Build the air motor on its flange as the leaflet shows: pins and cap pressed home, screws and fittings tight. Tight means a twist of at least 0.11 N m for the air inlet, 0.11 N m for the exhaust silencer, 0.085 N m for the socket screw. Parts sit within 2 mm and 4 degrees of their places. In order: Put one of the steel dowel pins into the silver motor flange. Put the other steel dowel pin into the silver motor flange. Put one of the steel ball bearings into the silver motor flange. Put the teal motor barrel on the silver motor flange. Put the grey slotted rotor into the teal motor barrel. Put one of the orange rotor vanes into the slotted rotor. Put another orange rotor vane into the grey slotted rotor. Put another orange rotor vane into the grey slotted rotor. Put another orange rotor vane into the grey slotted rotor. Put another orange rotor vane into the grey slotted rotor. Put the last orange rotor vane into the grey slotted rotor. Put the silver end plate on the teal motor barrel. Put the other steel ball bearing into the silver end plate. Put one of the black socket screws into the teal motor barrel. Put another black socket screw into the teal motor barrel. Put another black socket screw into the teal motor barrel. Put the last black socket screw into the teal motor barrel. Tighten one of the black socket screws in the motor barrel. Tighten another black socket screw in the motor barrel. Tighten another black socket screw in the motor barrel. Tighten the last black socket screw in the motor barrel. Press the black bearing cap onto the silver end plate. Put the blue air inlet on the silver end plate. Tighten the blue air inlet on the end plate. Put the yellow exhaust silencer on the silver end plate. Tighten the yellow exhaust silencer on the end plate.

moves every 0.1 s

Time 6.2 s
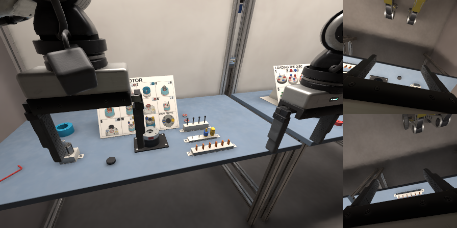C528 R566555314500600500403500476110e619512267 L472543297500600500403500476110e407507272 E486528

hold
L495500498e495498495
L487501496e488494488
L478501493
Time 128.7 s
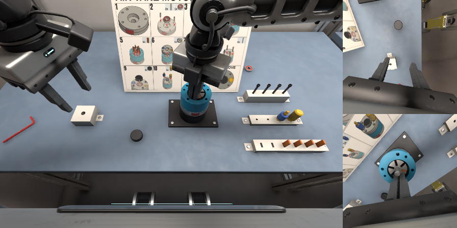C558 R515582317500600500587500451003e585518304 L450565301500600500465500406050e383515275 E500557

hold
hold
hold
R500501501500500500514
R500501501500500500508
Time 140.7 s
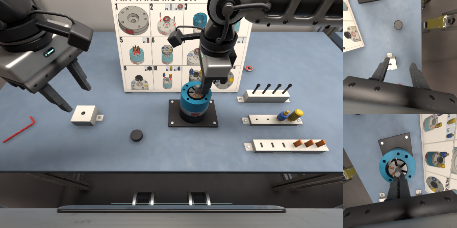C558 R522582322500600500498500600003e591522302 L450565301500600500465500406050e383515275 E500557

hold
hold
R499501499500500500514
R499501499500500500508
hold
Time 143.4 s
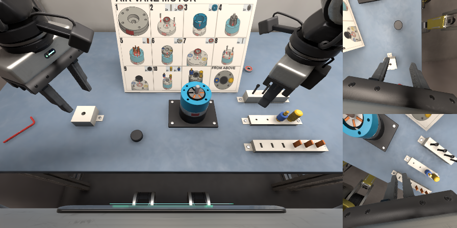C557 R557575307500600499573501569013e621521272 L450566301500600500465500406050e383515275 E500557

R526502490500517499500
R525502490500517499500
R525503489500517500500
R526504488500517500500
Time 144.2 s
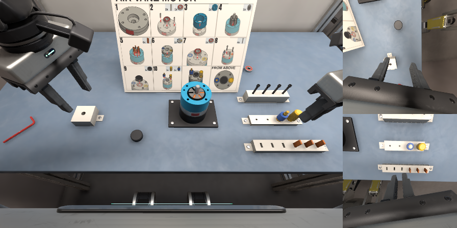C558 R580578297500600500597500523013e630527245 L450566301500600500465500406050e383515275 E500557

R522517488499516500500
R520527490500515500500
R513535494500510500500
R506538499500504499500
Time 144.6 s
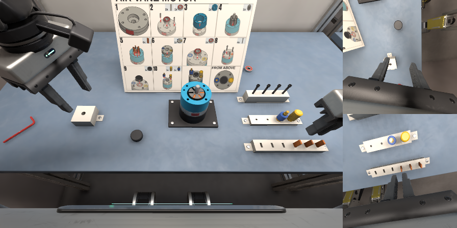C557 R588589293500600499600500502013e631529235 L450566301500600500465500406050e383515275 E500557

R501534501
R499527501
R499518500
R500510499
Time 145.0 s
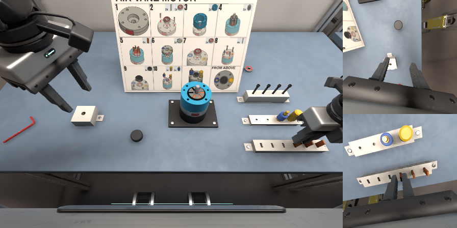C558 R588601293500600499600500501013e631529238 L450566301500600500465500406050e383515275 E500557

R501504500
hold
R500500500
hold
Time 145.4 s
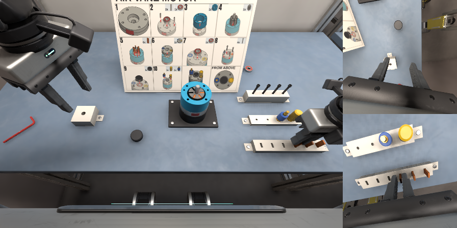C558 R589602293500600499600500501013e631529238 L450566301500600500465500406050e383515275 E500557

R500500500500500501496
hold
R501500499
hold
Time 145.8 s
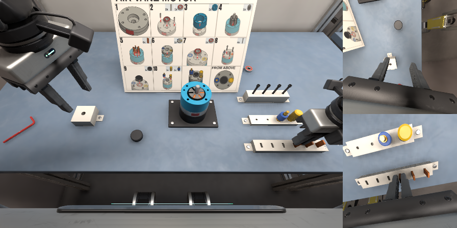C558 R589602293500600499600500501008e631529237 L450566301500600500465500406050e383515275 E500557

R501500500501500500492
hold
R500500500
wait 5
R500497500
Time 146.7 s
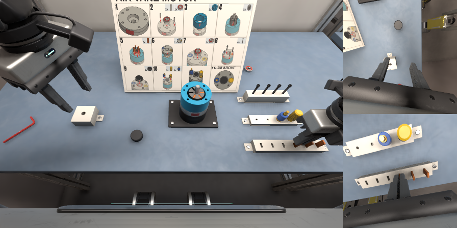C558 R589602293500600500600500501003e631529237 L450566301500600500465500406050e383515275 E500557

R500493499e500503497
R500486499
R500478499
R500470500
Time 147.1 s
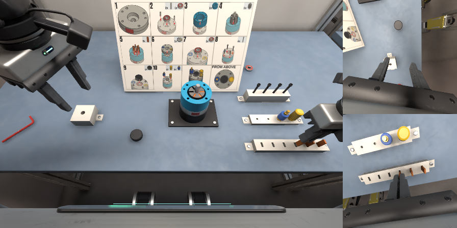C557 R589593296500600501600500502003e631526238 L450562303500600500466500406050e383512276 E500557

R499465500
R498462501499499500500
R496461503499497500500
R489463506499492500500
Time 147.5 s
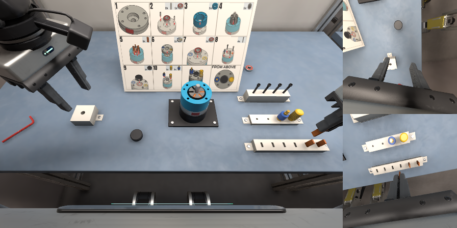C557 R588576296500600500600500504003e631526238 L450562303500600500466500406050e383512276 E500557

R480467509500488500500
R474475511500485500500
R470484512500483500500e495486537 Le500500500
R469492511499482500500
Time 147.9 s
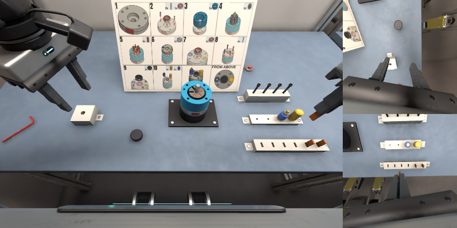C558 R577568298500600500597500525003e629525249 L450565301500600500465500406050e383515275 E500557

R470496511500482500500
R470499510500482501500
R470499510500482501500
R469498512500483500500
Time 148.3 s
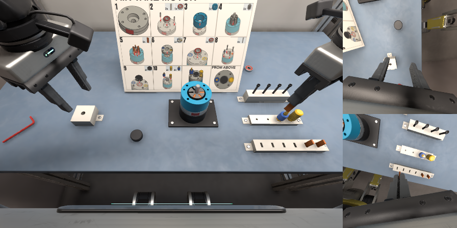C558 R564567302500600499586500550003e625520264 L450565301500600500465500406050e383515275 E500557

R469497513500483500500
R470498512500482501500
R471499511501482501500
R471499511501483500500e479491527
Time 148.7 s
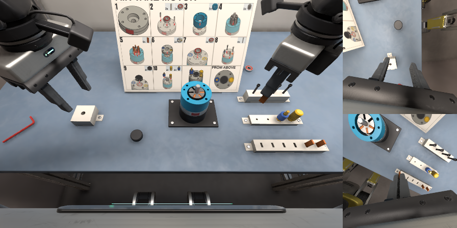C558 R551566307500600499570500572003e617517279 L450565301500600500465500406050e383515275 E500557

R470498512500483500500 Le500497499
R471497513500482500500 L500500500
R472498513500482501500
R471499511500483501500
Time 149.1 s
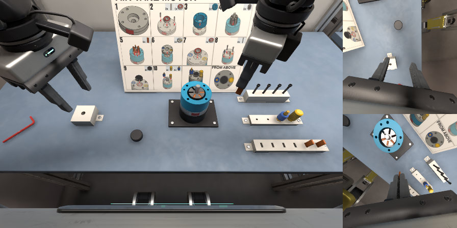C558 R538565313500600499548501588003e606514290 L450565301500600500465500406050e383515275 E500557

R469500510501483500500
R469499510501482500500
R470498510500482501500
R471497511500483501500
